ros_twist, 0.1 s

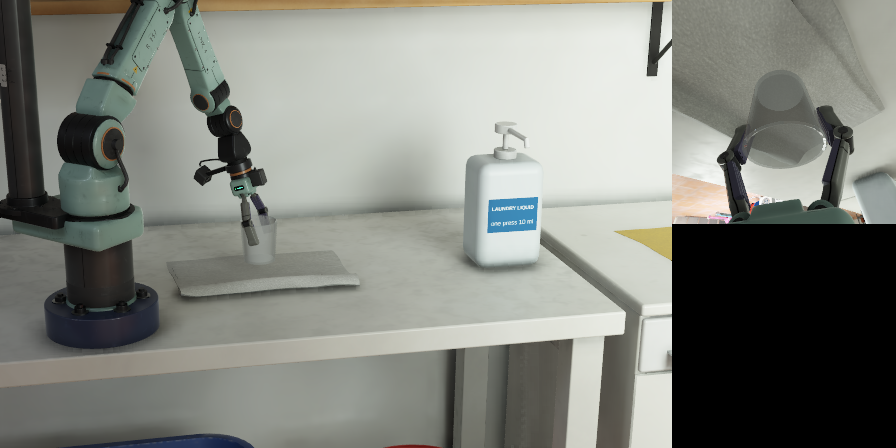R 338 -47 930, 9 -28 -96, 95 30 1, 62. Camera -1140 -1156 1510, 80 52 -29, 54 -84 0

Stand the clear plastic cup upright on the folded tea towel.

twist: {linear: {x: 0.000, y: -0.002, z: -0.015}, angular: {x: 0.00, y: 0.00, z: 0.00}}
gripper: {position: 0.058}
